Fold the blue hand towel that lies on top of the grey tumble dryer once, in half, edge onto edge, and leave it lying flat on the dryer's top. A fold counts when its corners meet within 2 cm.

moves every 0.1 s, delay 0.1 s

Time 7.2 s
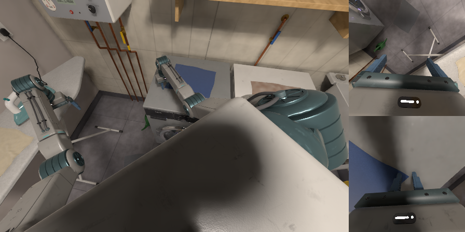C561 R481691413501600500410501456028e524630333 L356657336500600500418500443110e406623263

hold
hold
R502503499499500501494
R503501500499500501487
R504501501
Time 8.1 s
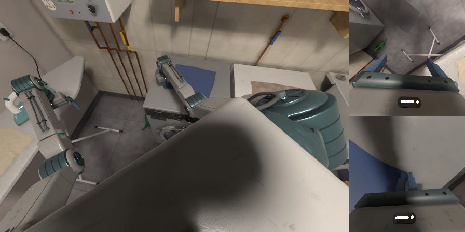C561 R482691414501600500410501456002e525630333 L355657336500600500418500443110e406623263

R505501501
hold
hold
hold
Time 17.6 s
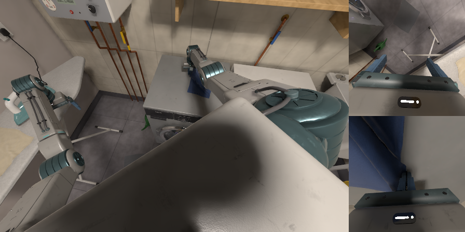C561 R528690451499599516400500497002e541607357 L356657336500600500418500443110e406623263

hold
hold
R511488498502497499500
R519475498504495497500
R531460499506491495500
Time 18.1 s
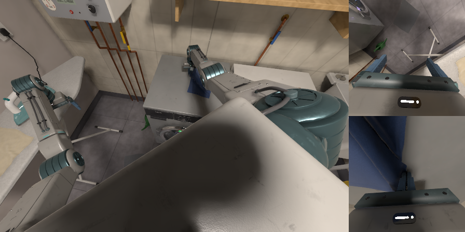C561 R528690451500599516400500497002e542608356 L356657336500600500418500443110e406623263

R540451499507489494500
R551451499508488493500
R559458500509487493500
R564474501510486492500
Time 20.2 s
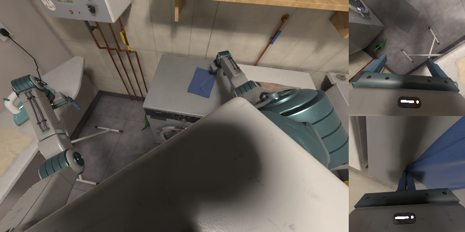C561 R580687454508589545412527462002e581619340 L355657336500600500418500443110e405623263

hold
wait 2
R501498499
R505498501
R511498504
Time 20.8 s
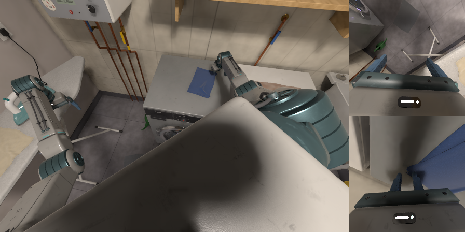C561 R581687454508589545412528462028e581618341 L355657336500600500418500443110e405623263

R516498506
R517497507
R517497507
R514495505500501500500
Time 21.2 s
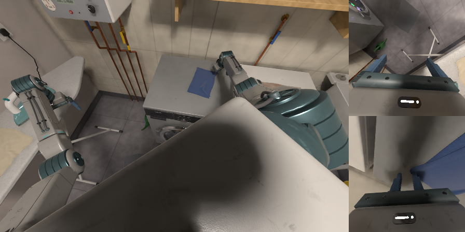C561 R585688456508589545412527462028e580616343 L355657336500600500418500443110e405623263

R509486498499503501500
R502475490499507502500
R497472482497513503500
R493474477497518505500
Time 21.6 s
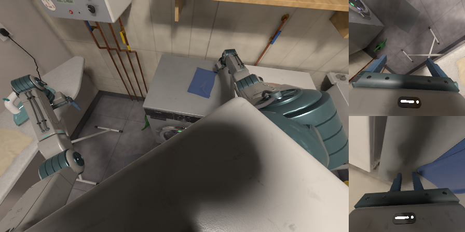C561 R589685457509589544410526464028e582614344 L355657336500600500418500443110e405623262

R490480473496521506500
R487484470495523507500
R485487467495523507500
R484489464495523507500
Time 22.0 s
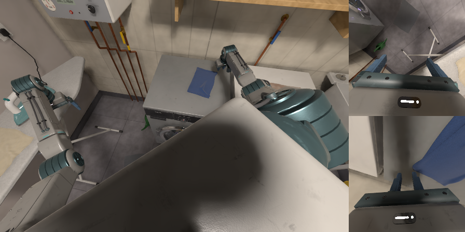C561 R586678450512592538404520483028e588616339 L355657336500600500418500443110e405623263

R483491460495523507500
R482492458495523507500
R481493456495523507500
R480495455495523507500
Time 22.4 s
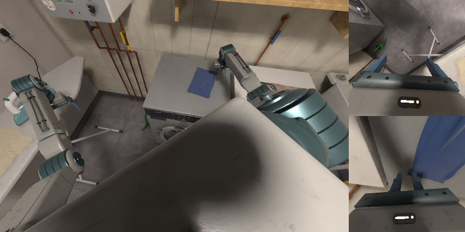C561 R581675438514594530401512507028e595618333 L355657336500600500418500443110e405623263

R479497454495523507500
R479499454494524507500
R479500454494524507500
R479501454495523507500
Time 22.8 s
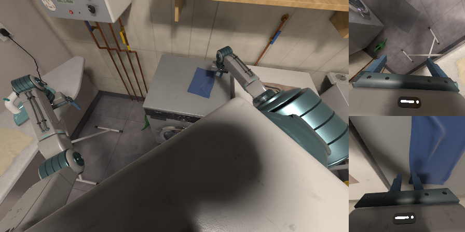C561 R576674426514596523404507528028e600618328 L355657336500600500418500443110e405623263

R480501455495523507500
R480502457495523507500
R482503459495523507500
R482505461495523507500
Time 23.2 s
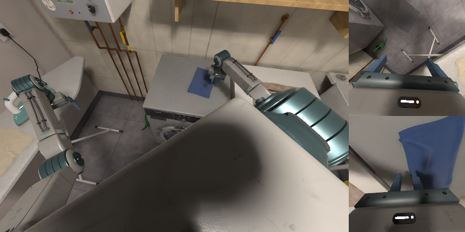C561 R569675412511598514414502552028e605619323 L355657336500600500418500443110e405623263

R484506464495523507500
R485506468495524507500
R488506472494524507500
R490506476495522507500
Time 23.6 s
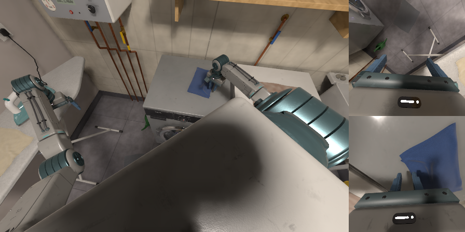C561 R563677399506600506432500574028e608619319 L355657336500600500418500443110e405623263

R493504484496516505500
R496502491
hold
hold
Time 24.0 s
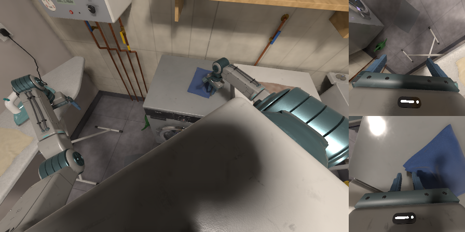C561 R561679394501600501449500586028e610619317 L355657336500600500418500443110e405623263

hold
hold
R507481501
R515464505500500500520
R527452513
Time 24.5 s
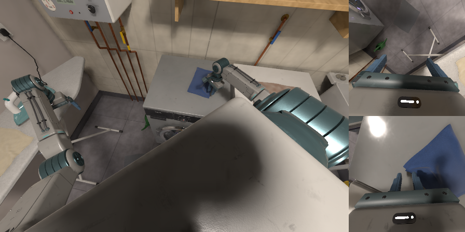C561 R561679393500600500449500586028e610618317 L355657336500600500418500443110e405623263

R536450520500500500537
R542454528
R546458532500500500540
R548463535500500500540
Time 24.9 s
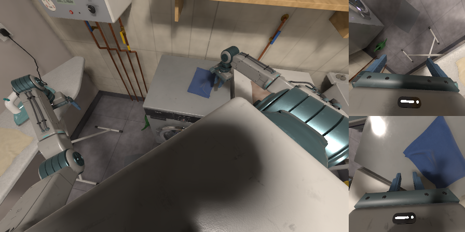C561 R571664399500600500449500586042e619602323 L355657336500600500418500443110e405623263

R550467537501500500540
R549472537501500500528
R546478534
R533485523500500500500
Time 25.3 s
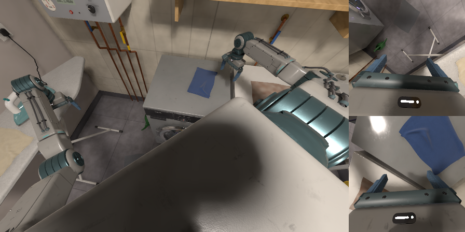C561 R586654412500600500449500586110e622592328 L355657336500600500418500443110e405623263

R519492511
hold
hold
hold
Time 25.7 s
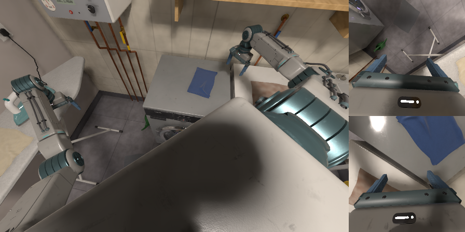C561 R594651418500600500449500586110e620591330 L355657336500600500418500443110e405623263

hold
R498498505501493499492
R496498511502486499484
R493498517502480499500
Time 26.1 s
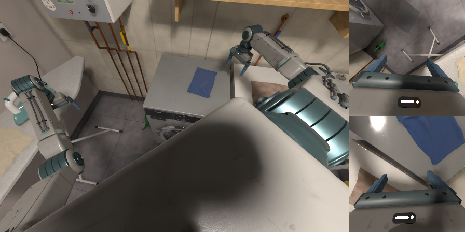C561 R595651418500600500448500585110e619592331 L355657336500600500418500443110e405623263

R492497520503477499477
R492497521503476499500
R492497522503476499491
R492497522503477498500
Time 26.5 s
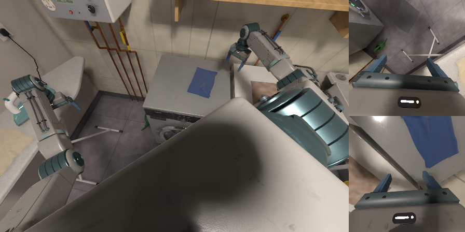C561 R592650424500600503430498571086e613597334 L355657336500600500418500443110e405623263

R492496523503477498492
R492496523503477498500
R492496523503476499492
R492497523503476499500
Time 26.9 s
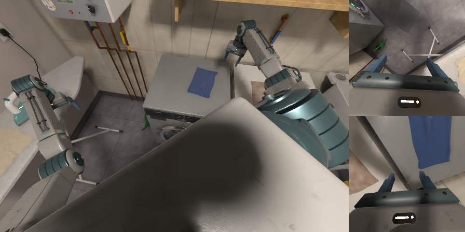C561 R590650432501600506414498551069e604601339 L355657336500600500418500443110e405623263

R492497522503476499492
R492496521503477498500
R492496520503477498492
R493497520503477498500
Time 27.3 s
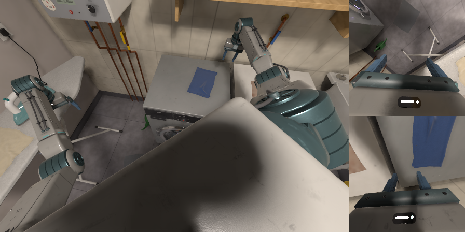C561 R588650440500600509404497526053e596602344 L355657336500600500418500443110e405623263

R493497519503477499491
R494498517503477499500
R494498515503476499492
R495498513503476498500
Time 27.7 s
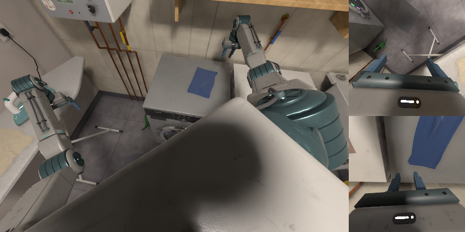C561 R585649447498599511400498501036e589601349 L355657336500600500418500443110e405623263

R496498511503478498500
R497498507502484499500
hold
hold
